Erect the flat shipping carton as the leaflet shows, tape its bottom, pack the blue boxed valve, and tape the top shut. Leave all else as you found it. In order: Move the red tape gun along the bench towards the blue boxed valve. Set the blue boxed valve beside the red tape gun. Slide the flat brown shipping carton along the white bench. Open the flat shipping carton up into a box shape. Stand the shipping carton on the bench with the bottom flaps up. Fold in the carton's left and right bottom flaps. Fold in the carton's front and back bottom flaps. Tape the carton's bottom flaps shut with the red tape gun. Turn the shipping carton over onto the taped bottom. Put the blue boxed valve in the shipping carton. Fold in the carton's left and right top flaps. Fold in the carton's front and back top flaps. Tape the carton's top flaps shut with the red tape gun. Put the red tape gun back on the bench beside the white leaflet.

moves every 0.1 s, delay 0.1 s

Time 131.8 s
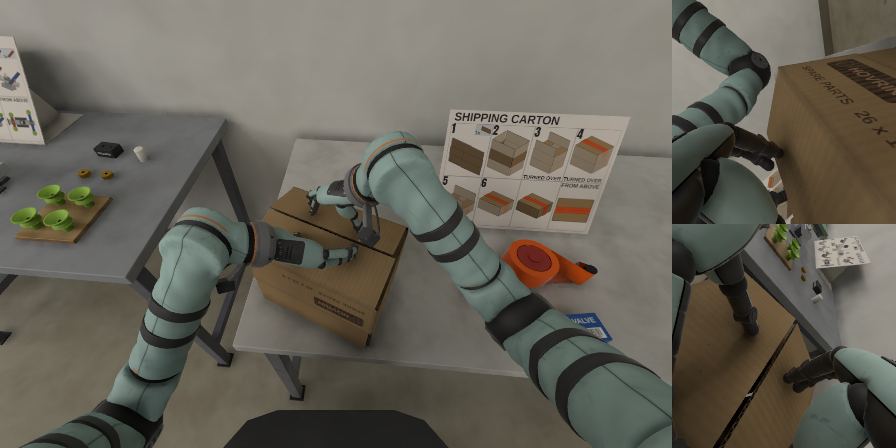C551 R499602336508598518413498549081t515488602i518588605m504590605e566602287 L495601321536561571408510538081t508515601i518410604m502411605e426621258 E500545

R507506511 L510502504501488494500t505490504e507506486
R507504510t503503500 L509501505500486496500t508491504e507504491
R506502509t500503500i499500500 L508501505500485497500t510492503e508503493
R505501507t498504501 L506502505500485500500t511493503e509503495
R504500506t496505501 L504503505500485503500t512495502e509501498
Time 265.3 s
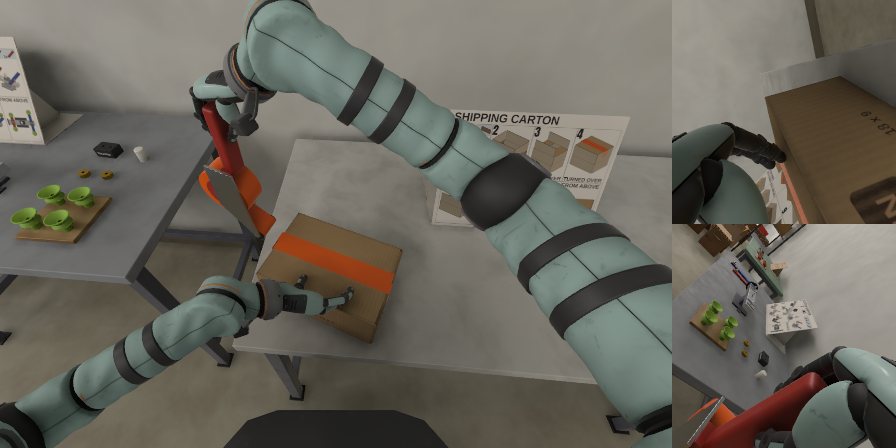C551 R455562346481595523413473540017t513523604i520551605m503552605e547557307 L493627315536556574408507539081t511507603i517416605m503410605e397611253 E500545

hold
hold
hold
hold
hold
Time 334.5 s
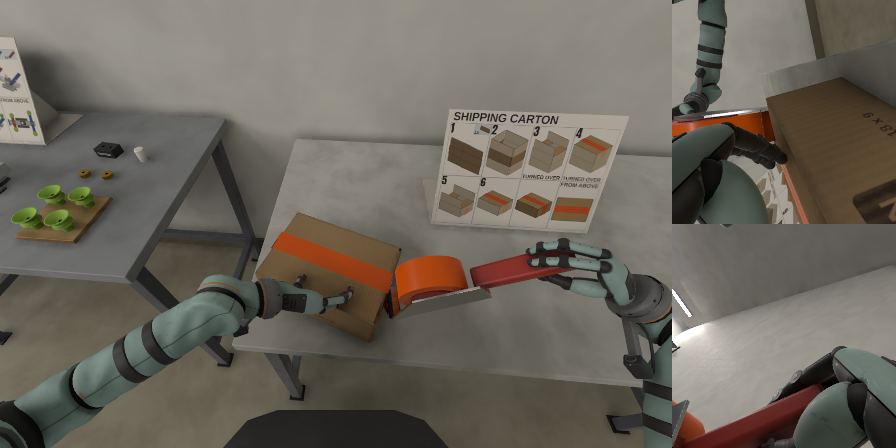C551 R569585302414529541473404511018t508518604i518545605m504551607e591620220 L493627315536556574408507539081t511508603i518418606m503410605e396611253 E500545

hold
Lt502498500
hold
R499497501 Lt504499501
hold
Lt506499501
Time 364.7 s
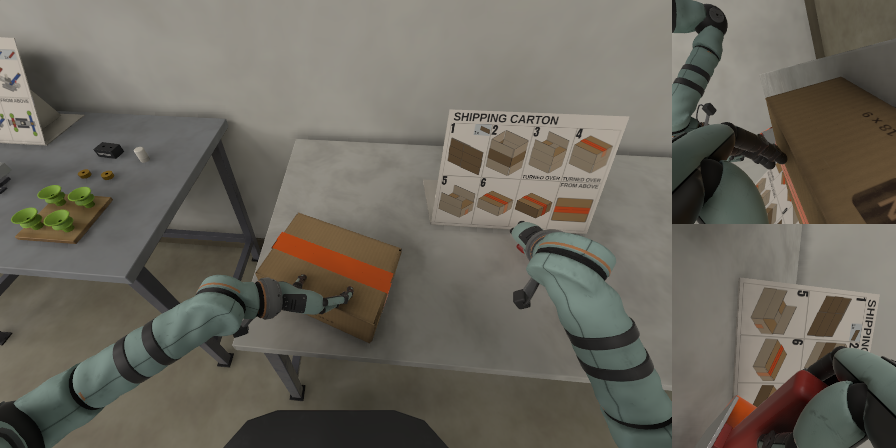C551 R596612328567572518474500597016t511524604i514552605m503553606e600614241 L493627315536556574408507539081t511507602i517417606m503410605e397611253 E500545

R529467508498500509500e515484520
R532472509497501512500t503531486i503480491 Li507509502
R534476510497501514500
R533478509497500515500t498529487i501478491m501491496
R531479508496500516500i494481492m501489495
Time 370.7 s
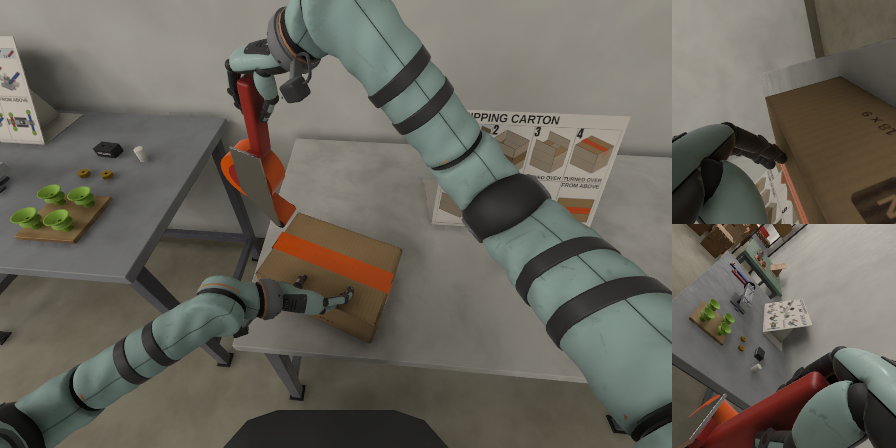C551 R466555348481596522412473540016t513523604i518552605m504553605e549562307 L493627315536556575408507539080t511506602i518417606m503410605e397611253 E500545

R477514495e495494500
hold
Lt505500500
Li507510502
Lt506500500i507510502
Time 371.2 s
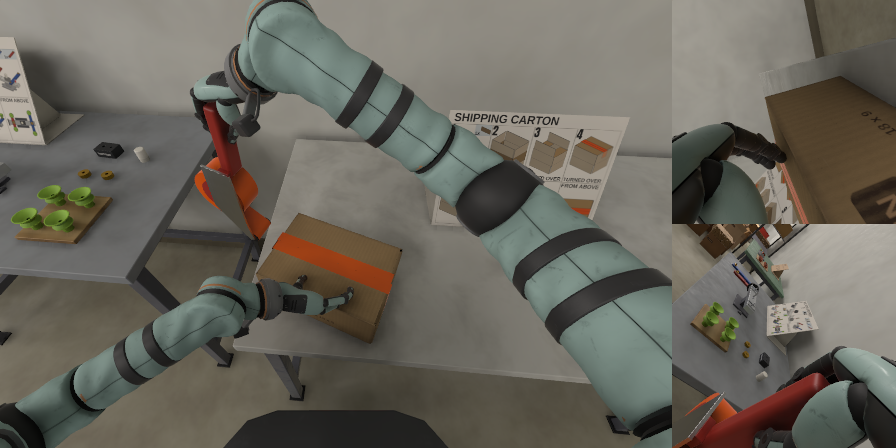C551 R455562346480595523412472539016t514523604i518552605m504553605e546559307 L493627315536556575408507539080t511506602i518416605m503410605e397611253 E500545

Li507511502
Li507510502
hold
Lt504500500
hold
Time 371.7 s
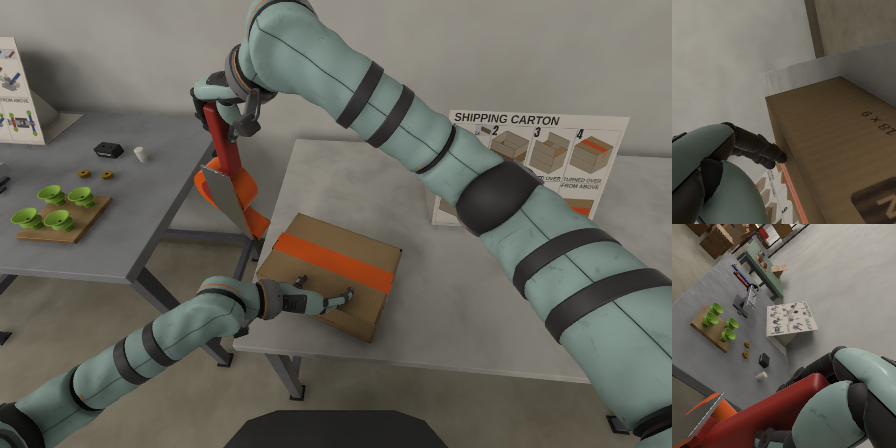C551 R455562346480595523412472539016t514523604i518552605m504553605e546560307 L493627315536556575408507539080t511506602i518417606m503410605e397611253 E500545

Lt506500501
Lt505500501
Lt505500500
Lt506500500
Lt504500500
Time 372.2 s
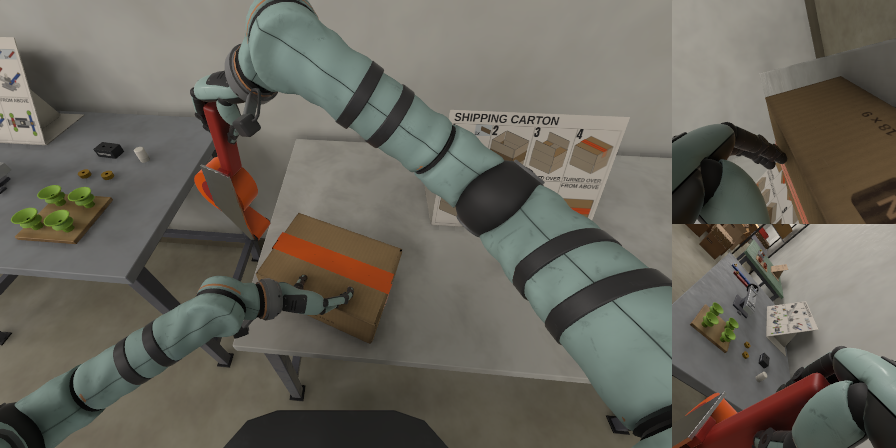C551 R455562346480595523412472539016t514523604i518552605m504553605e546560307 L493627315536556575408507539080t511506603i518417606m503410605e397611253 E500545

Lt506500500
hold
hold
Lt504500500
Lt506500500
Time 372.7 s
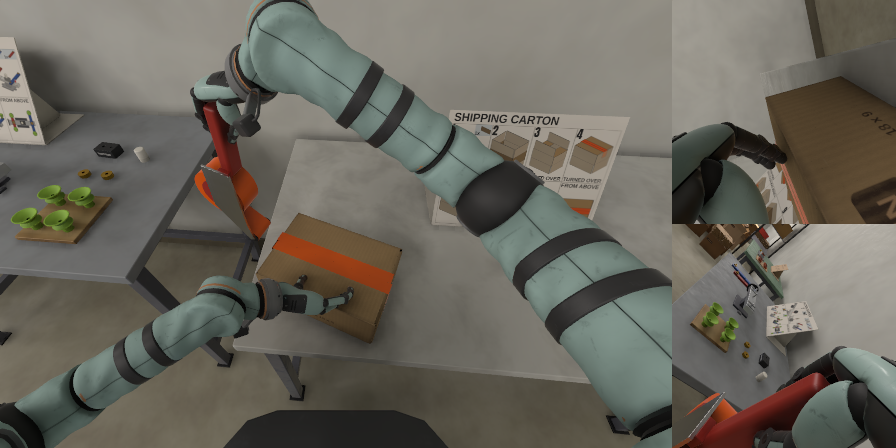C551 R455562346480595523412472539016t514523604i518552605m504553605e546560307 L493627315536556574408507539080t511506603i518417606m503410605e397611253 E500545

Lt505500500
Lt504500500
Lt506500500i506510502
Lt503500500
Lt506500500
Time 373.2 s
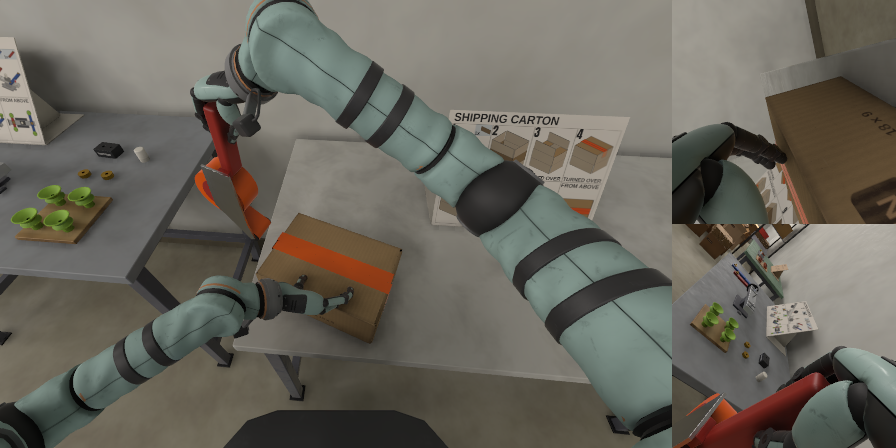C551 R455562346480595523412472539016t514523604i518552605m504553605e546560307 L493627315536556574408507539080t511506603i518417606m503410605e397611253 E500545

Lt505500500
Lt506500500
Li507509501
Rt502530487
hold
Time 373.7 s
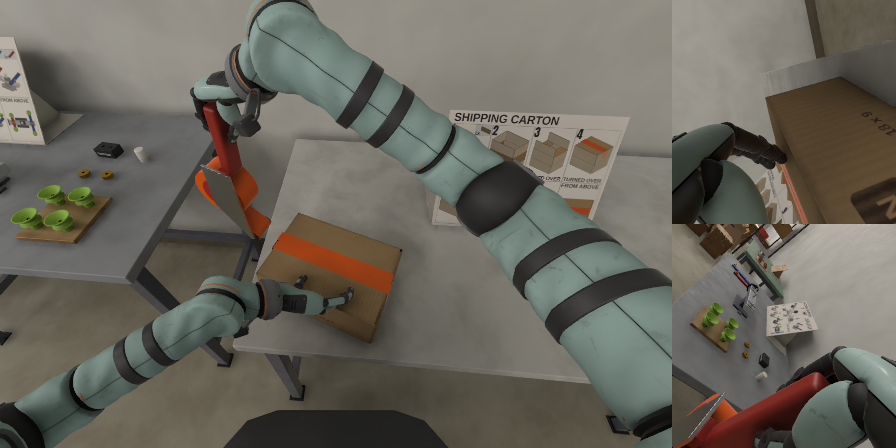C551 R455562346480595523412472539016t514523604i518552605m504553605e546560307 L493627315536556574408507539080t511506603i517417606m503410605e397611253 E500545

hold
Li507510502
Lt504500500i506511502
Lt506500500
Lt505500500i507510502
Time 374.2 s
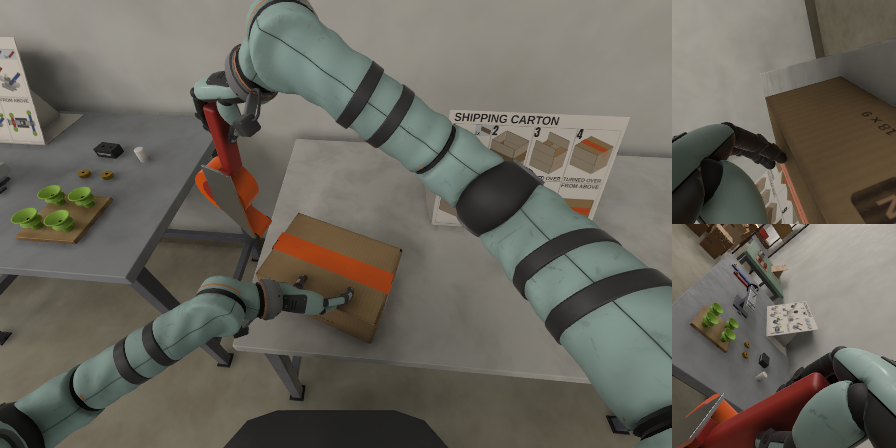C551 R455562346480595523412472539016t513523604i518552605m504553605e546560307 L493627315536556574408507539080t511506602i517417606m503410605e397611253 E500545

Lt502499500
Lt506500500
hold
Lt505500500
hold
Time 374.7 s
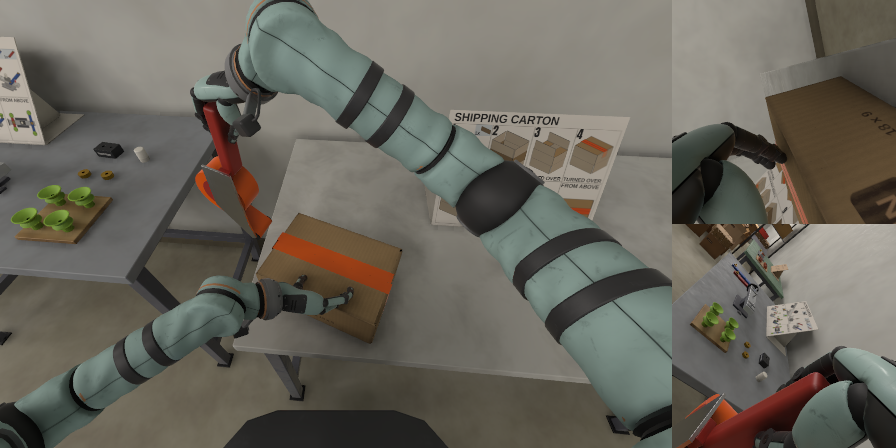C551 R455562346480595523412472539016t513523604i518552605m504553605e546560307 L493627315536556574408507539080t511506602i518417606m503410605e397611253 E500545

hold
R502515500498500498500e507499501 Lt506500500
R504532502495500496500e506502501
R506531502493499493500 Lt505500501
R506522500493499490500 Lt502499501
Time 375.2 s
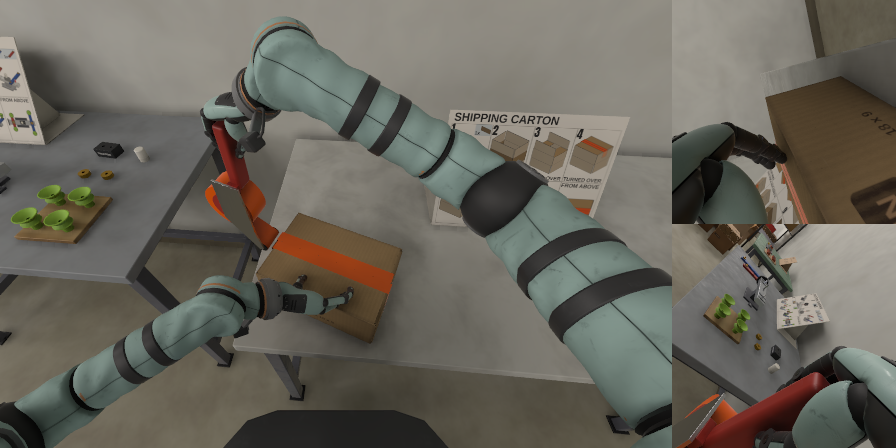C551 R456572347485597518411479541016t513523604i518552605m504553605e548560307 L493627315536556574408507539080t511507602i518417606m503410605e397611253 E500545

R506514498493500488500 Lt506500501
R506508497493500487500 Lt506500500
R507502497493500485500m500490496
R507499497493500484500
R505498498495500490500
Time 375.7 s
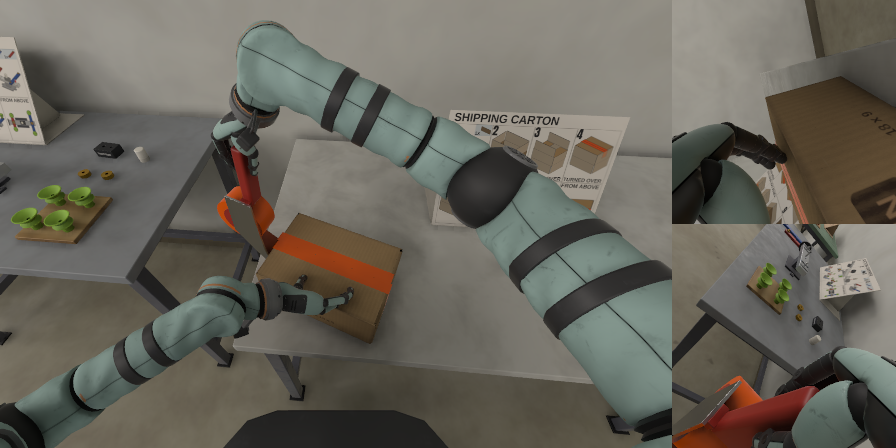C551 R460579346509599504409507541017t514523604i517551605m504552604e543555307 L493627315536556574408507539080t511507603i518417606m503410605e397611252 E500545

R503497499498500496500
hold
R502498499
Ri499478490m500488495
hold
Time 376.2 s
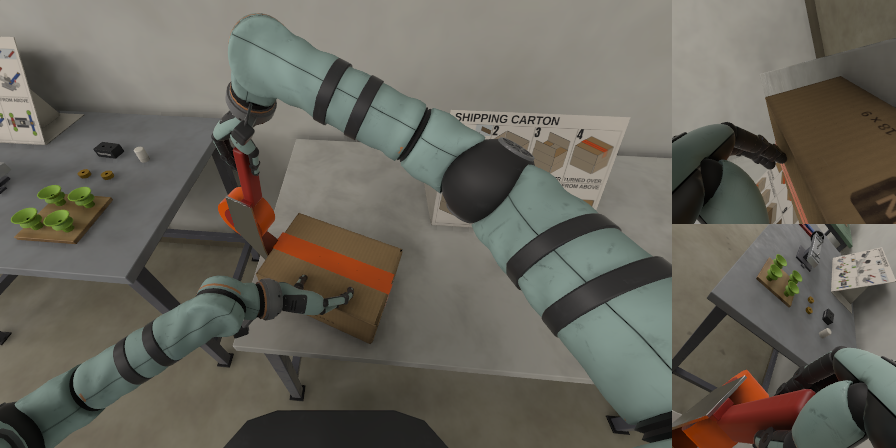C551 R461579345513599502409511541017t514524604i518553605m503553605e540552306 L493627315536556574408507539080t511506603i518417606m503410605e398611252 E500545

hold
hold
Ri496479491
hold
hold
Ri492481492
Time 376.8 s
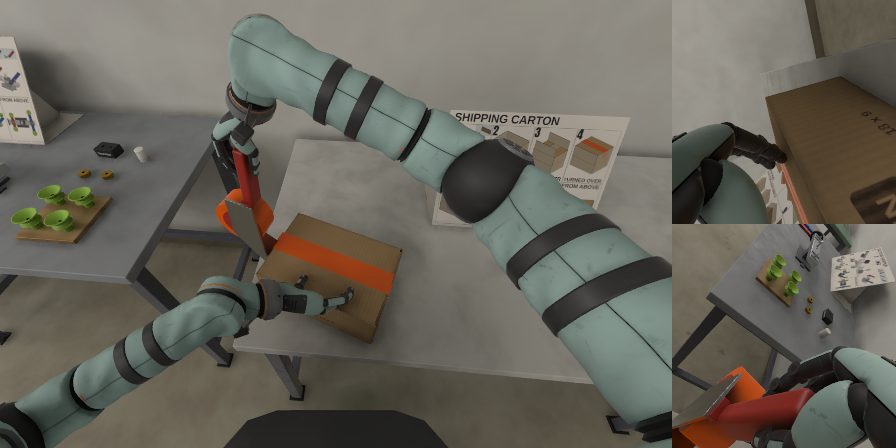C551 R461579345513599502409511541017t514524604i525552605m503554605e540552306 L493627315536556574408507539080t511506603i518416606m503410605e398611252 E500545

hold
hold
Ri498477490
R502497499
R505492498500500499500
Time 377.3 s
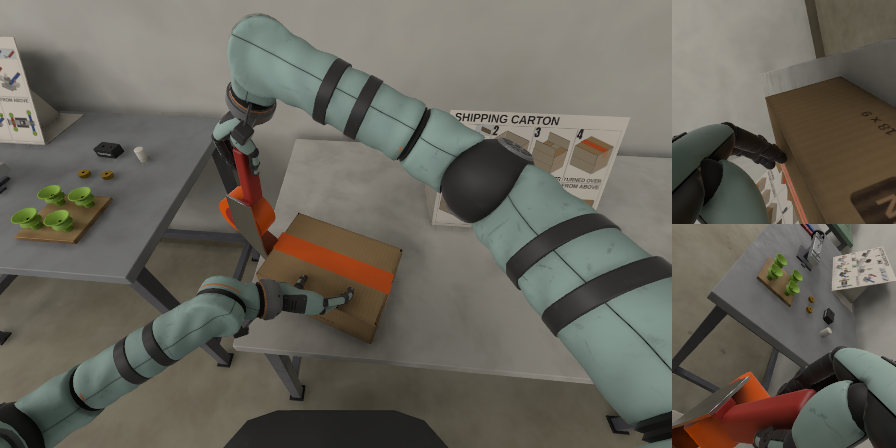C551 R461579345514599502409512541017t514524604i516554605m502553605e540552306 L493627315536556574408507539080t511506603i518417606m503410605e397611253 E500545

R509484498501500501500
R513481497501501504500
R514483495502501505500 Li507509502
R514486494502500505500t501528488i501476490m502489496
R514488494502500506500
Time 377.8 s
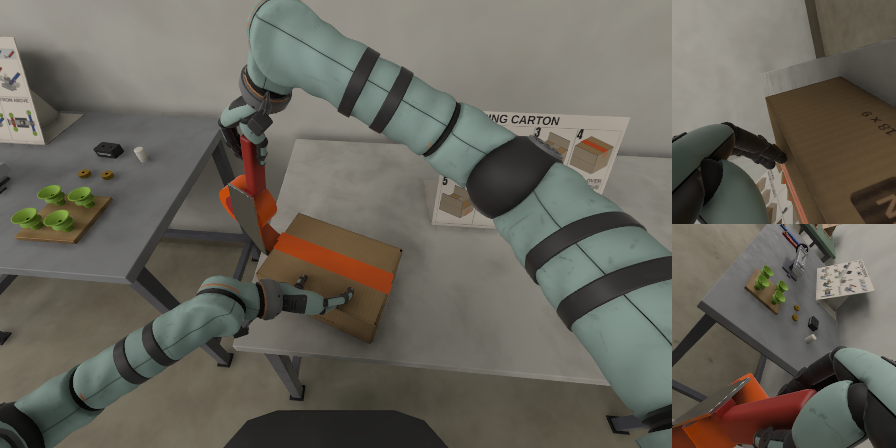C551 R466572344505600506409502541017t514524604i516554605m502553605e548552308 L493627315536556574408507539080t511506603i518417606m503410605e397611252 E500545

R514490493503500506500 Li507509501
R514492493502500505500 Li507508501
R514493494502500505500
R513495493502500505500t500529488
R513496493501500504500
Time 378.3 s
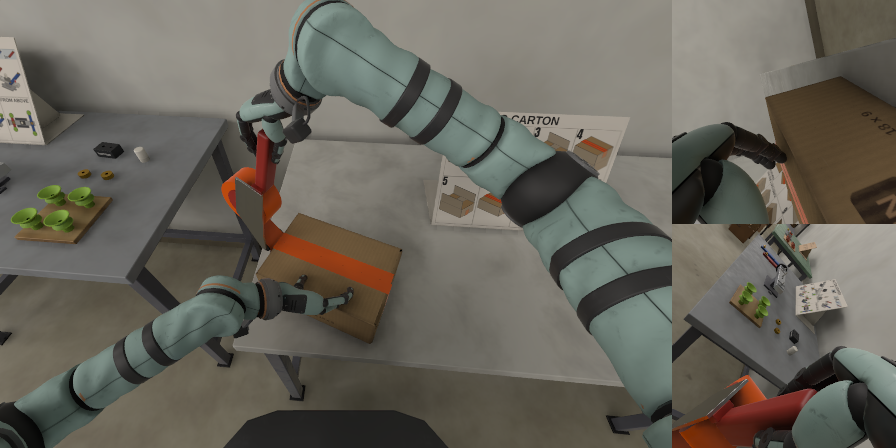C551 R472568341492599512410488541017t513524604i516553605m503552605e560557308 L493627315536556574408507539080t511506603i518416606m503410605e397611253 E500545

R513497494501500504500 Li507509502
R514498493502500504500
R514498493502500504500
R515499493501500503500 Li507510502
R516500493501500503500
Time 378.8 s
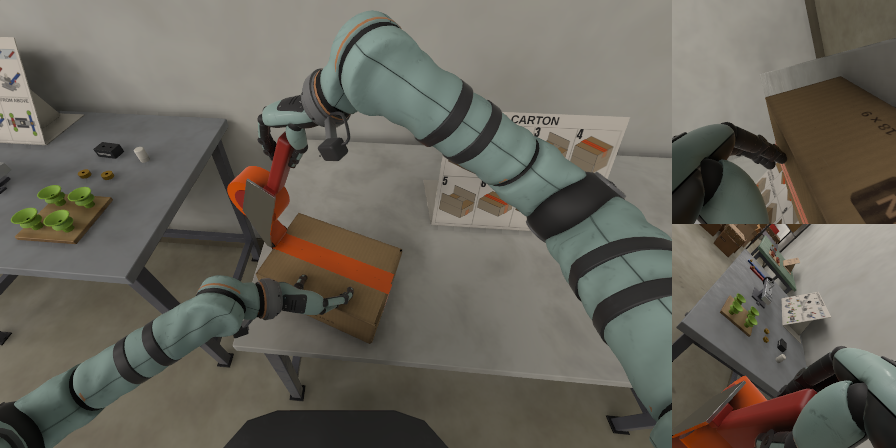C551 R479567337483597516411478540017t512523604i516552605m503552605e570563306 L493627315536556574408507539080t511506603i518417606m503410605e397611253 E500545

R516500492501500504500
R517501492501500503500 Li507509501
R511501495
R504500499
R500500500
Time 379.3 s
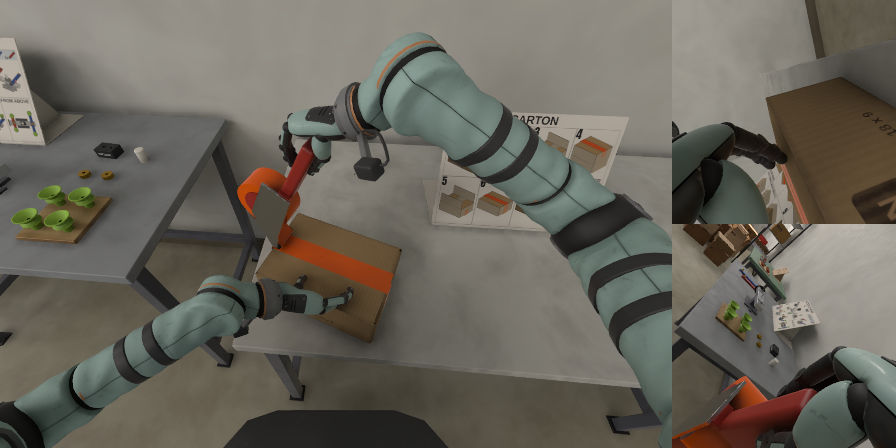C551 R486568334477595519413471539017t511523604i516552605m503552605e579568303 L493627315536556574408507539081t511507603i518417606m503410605e397611253 E500545

Rt503530487 Lt504499500i507509502
Lt506499500i507510502
Lt502499500
R500500500500500500500 Lt506500500
hold
hold
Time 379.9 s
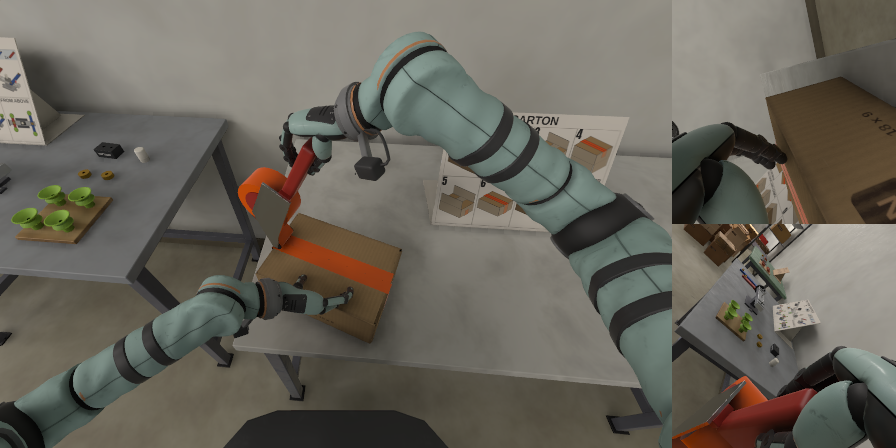C551 R486568334477595519413471539017t511523604i516552605m503552605e579568303 L493627315536556574408507539081t511507602i517417606m503410605e397611253 E500545

Lt505499500
Lt506499500
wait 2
R502500499 Lt505499501
R511502494500500501500
R521503489501500502500e520512490 Lt506499501
R529503485501500502500e526513486 Lt506500500
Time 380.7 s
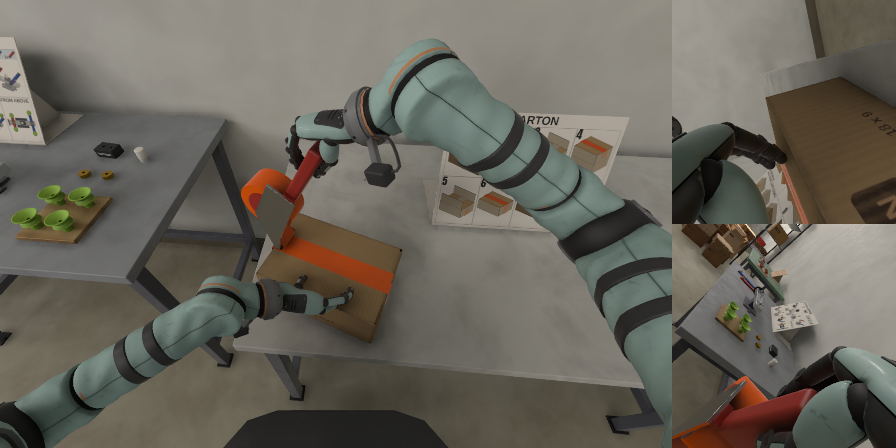C551 R489568332475595520413469539017t511523604i516552605m503552605e582569302 L493627315536556574408507539080t511507603i517417606m503410605e397611253 E500545

R534503483500500502500
R538503482500500502500
R540503482501499502500 Lt504499500
R540503481500499502500
R540503481500500501500e536505466
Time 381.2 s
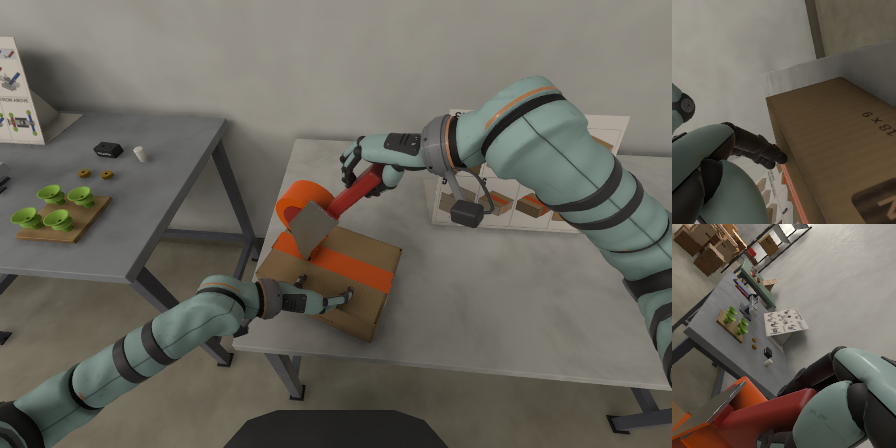C551 R509570323469592523415462538017t511523604i516552605m503552605e600576290 L493627315536556574408507539081t511507603i517417606m503410605e397611253 E500545

R539502482500500501500e532504464 Lt506499500
R537502483500500501500e530502462 Lt505499500
R536502484500500500500e527501461
R536502484500499500500 Lt506499500
R536502484500499501500 Lt505499500i507509501
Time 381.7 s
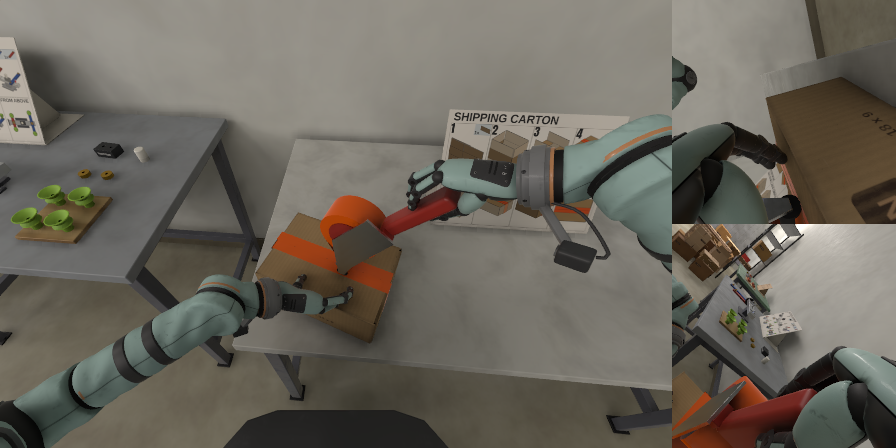C551 R530571313465591524417458537017t511523604i516552605m503552605e618579268 L493627315536556574408507539081t511507602i518417606m503410605e397610253 E500545

R536502484500500501500 Lt504499501
R536502484500500501500e512507456 Lt506499501
R534502484500500502500e506512458 Lt505499501i507510502
R523503489502500506500e496523467 Lt506499500i506510502
R512504495505500511500 Lt502498500
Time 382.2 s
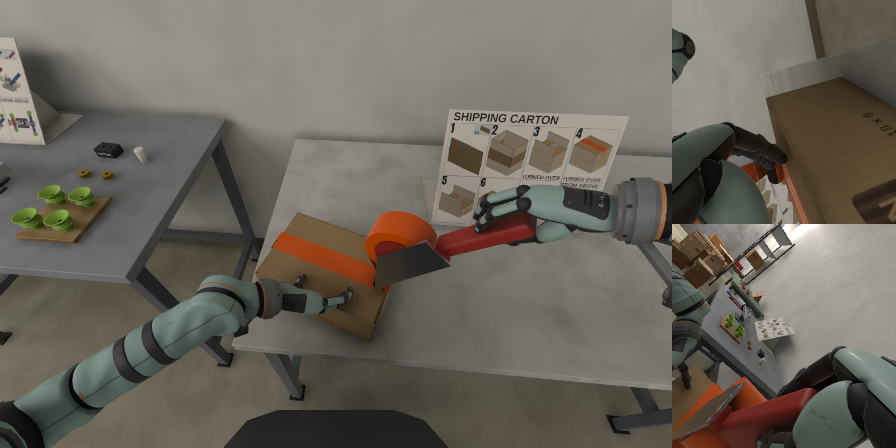C551 R549572304460588526420452536017t511523604i516552605m503552605e626584243 L493627315536556574408507539081t511508603i517418606m503410605e396610253 E500545

R508504497506500514500 Li507509501
R509504497506500514500 Lt506499500
R509503497506500514500
R509503496507500515500 Lt505499500
R508503496507500515500t507529487m500488494 Lt506499501i506510502
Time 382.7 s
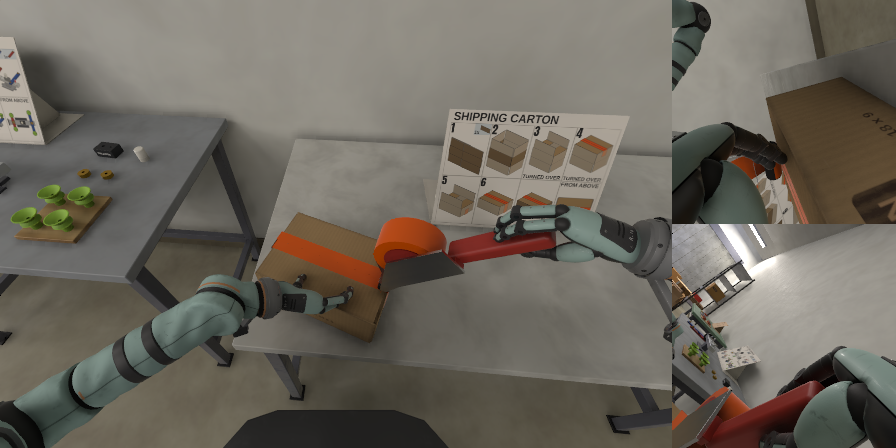C551 R554574302439570536436429529016t509524604i516552605m503554606e615603229 L493627315536556574408507539081t511508602i518418606m503410605e396610253 E500545

R507503497506500514500
R504501498504500509500
Rt510527489 Lt506499500i507509501
hold
hold
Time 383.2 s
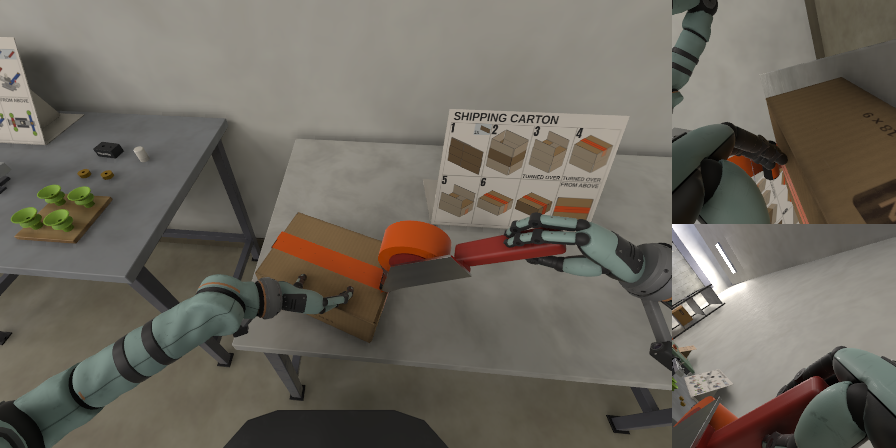C551 R557576301429557541448418523016t508525603i516552605m502555607e604612223 L493627315536556574408507539081t511508603i517418606m503410605e397611253 E500545

Lt504499500i507510502
Lt506499500i507509502
R498498500 Lt504499500
Lt506499500
Lt504499500
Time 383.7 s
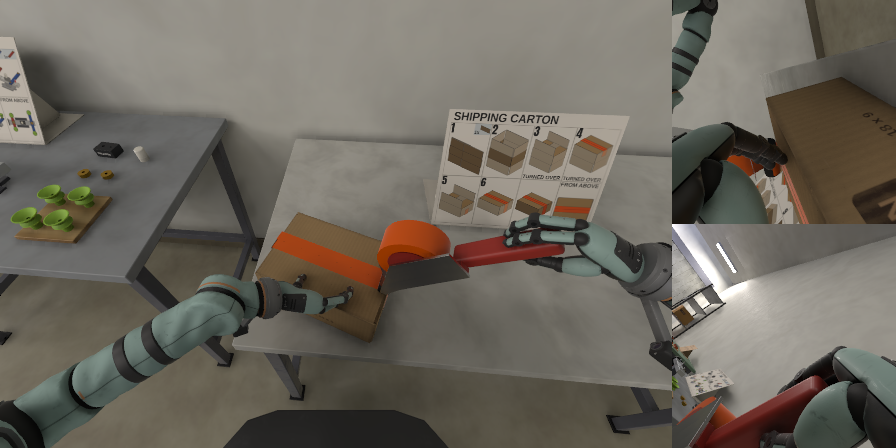C551 R557576301429558540447418524016t509525603i516552606m502554606e605612223 L493627315536556574408507539081t511508602i517418606m503410605e397610253 E500545

R499497501t509528489 Lt506499500
Lt504499500i507508501
R499498500 Lt506499500
hold
Lt506499501
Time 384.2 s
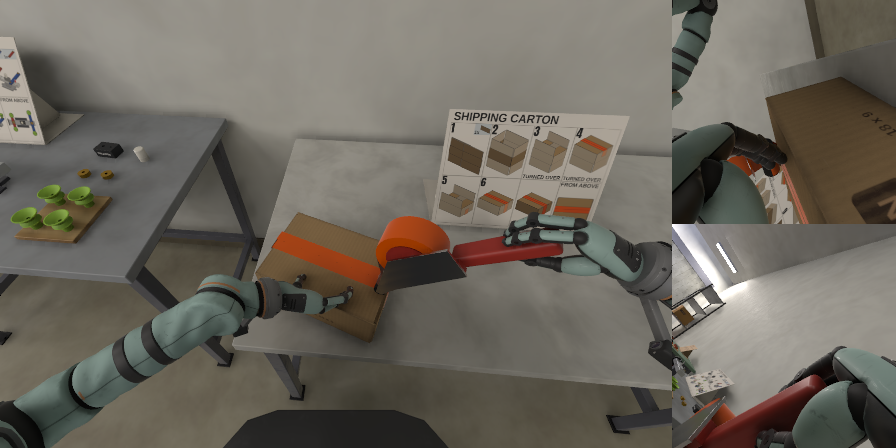C551 R556575301429558540447418524016t513524604i516552606m502553606e605612223 L493627315536556574408507539081t511507602i517417606m503410605e397610253 E500545

hold
Li507509502
Li507509502
R500498500t503529488i501477489m501491496
R508501498502500503500 Lt504499500
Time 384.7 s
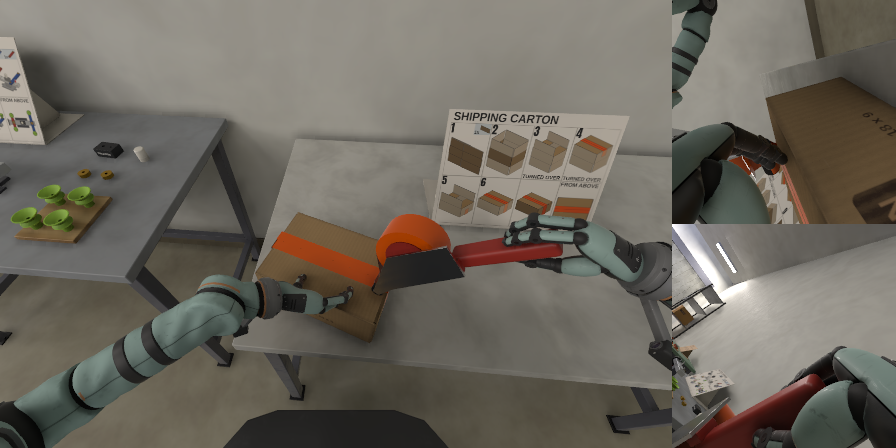C551 R557575301429558540447418524016t515524604i516552606m502551605e605612223 L493627315536556574408507539081t511507603i517418606m503410605e397611253 E500545

R519505495503501506500 Lt505499500
R521509494504502506500t502529488i500478489 Lt502499500i507508501
R518512495504501506500 Lt506499500
R514515496503501505500 Lt502499500i507507501
R510518497502501505500
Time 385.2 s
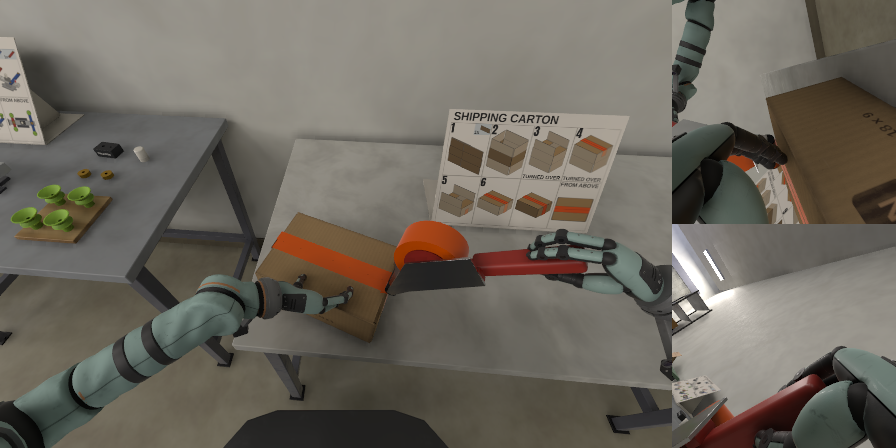C551 R566581299425550545454413520016t513524604i516552605m502552606e600614217 L493627315536556574408507539081t511507602i517418606m503410605e396610253 E500545

R507520497502500504500 Lt506499500
R504520498502500503500 Lt505499500
R502513499501500503500 Li507508501
Lt506499501
hold
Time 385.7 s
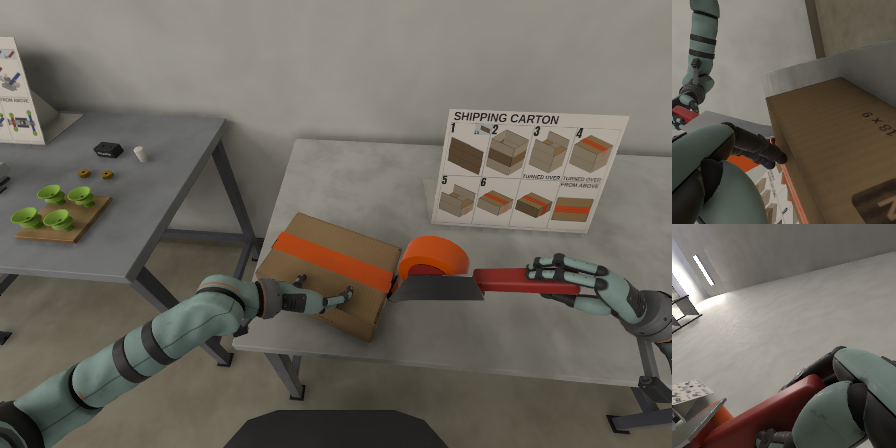C551 R569590298423545546459411518016t513524604i516552605m502552606e594617212 L493627315536556574408507539081t511507602i517417606m503410605e397611253 E500545

Rt502529488m502490494 Lt505499501i507510502
Lt506499500i507509502
Lt505499500
Rm501488494 Lt504499500
Rt507528489i500479490m501486493 Lt506499500
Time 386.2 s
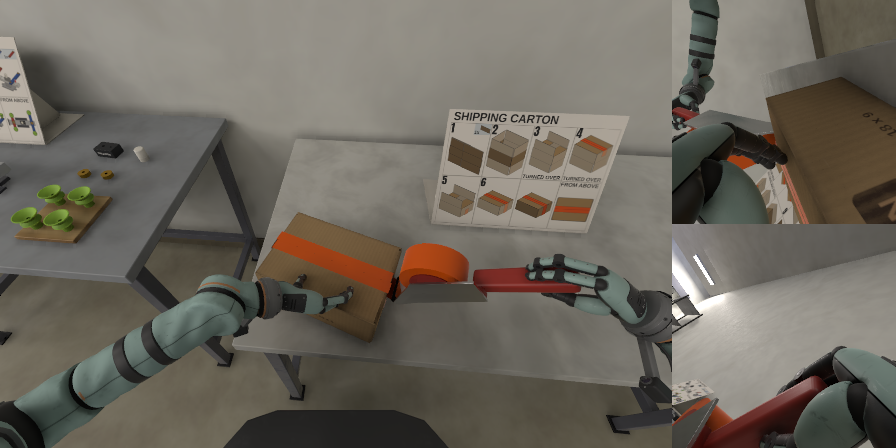C551 R569590298424545546458411519016t508524603i516551605m503554606e594617212 L493627315536556574408507539081t511507602i517418606m503410605e397611253 E500545

Lt504499500
Rt511528489i499481491 Lt506499500
Rt512529489i497485493m500484492 Lt502499500
Rt513529488i495488494 Lt506499501i507508501
R498497500501500502500 Lt502499500
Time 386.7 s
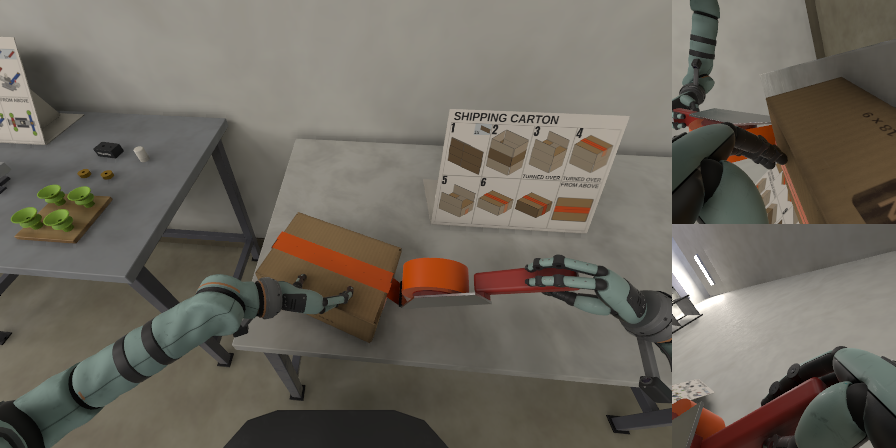C551 R569590298424545546458411519016t506524603i522548604m504555606e594617212 L493627315536556574408507539081t511507602i517418606m503410605e397610253 E500545

R496493498t514530488i496486494
R495490496501499504500t514530488i498483492 Lt506499500
R495491496502499506500
R496494498504500509500m500487493 Lt505499501i507509502
R498496499505500511500
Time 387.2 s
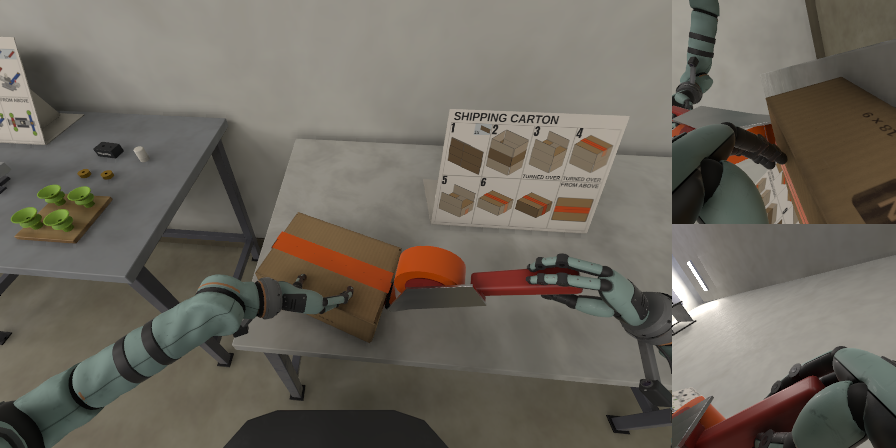C551 R567587296421540546463408516017t513522604i522550605m503553606e592618211 L493627315536556574408507539081t511507602i517418606m503410605e397611253 E500545

R498500500505500511500i494484493 Lt504499501
R497504501505500511500 Lt504499500
R497504501504499510500t512534486i496486494m502488494 Lt506499500i507508501
R497501502503499507500 Lt504498500i507507501
hold
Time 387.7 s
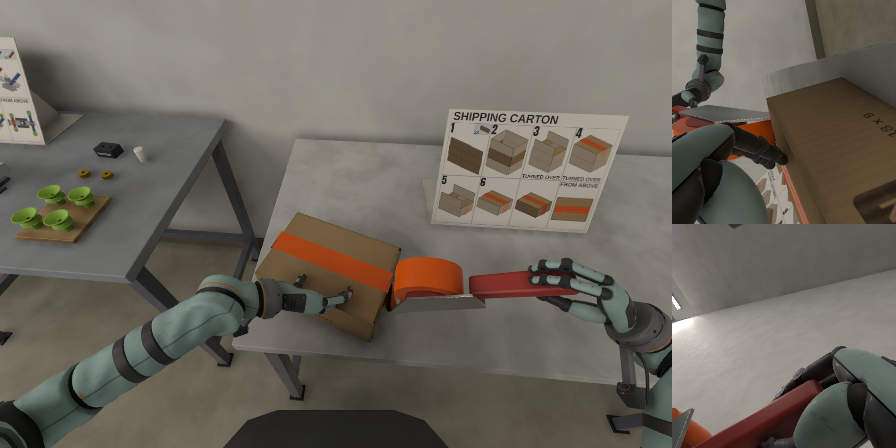C551 R567588296416526548476403510019t508519604i518548604m502553606e585621211 L493627315536556574408507539081t511508602i517419606m503410605e396610254 E500545

Lt506499500i507507501
Rt516536486m500487493 Lt504499500
R497499501 Li507507501
R498499500500500502500
R500498500498500497500
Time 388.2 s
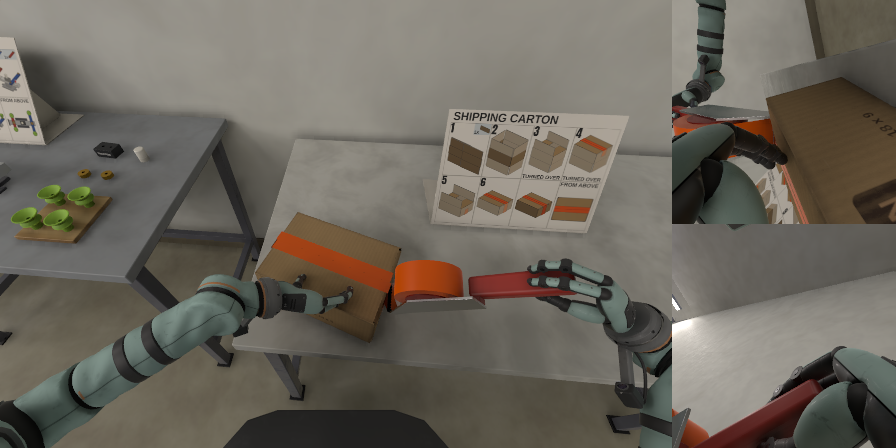C551 R567589296417526549475404510019t508519604i519548604m502553606e585621211 L493627315536556574408507539081t511508602i517418606m503410605e396610254 E500545

R502498500497499494500 Lt506499500
R503498499496499492500t513536485m502490494 Lt504499500
R502498499497500494500 Lt504499501
Rt503534486i498483493m502494497 Lt506499501
Li507509502
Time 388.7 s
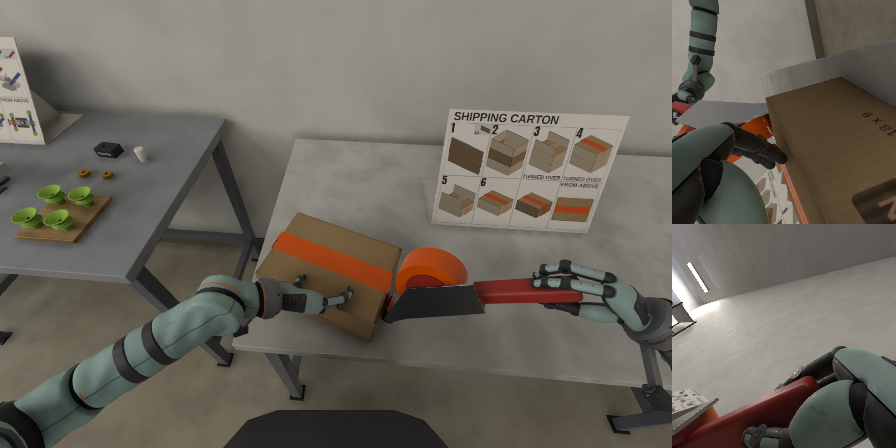C551 R569589295422542546462409517016t522520605i519550605m503548603e592618210 L493627315536556574408507539081t511507602i517418606m503410605e397611253 E500545

R499498500t499534486
Rm500493496
hold
Lt505499500i507508501
hold
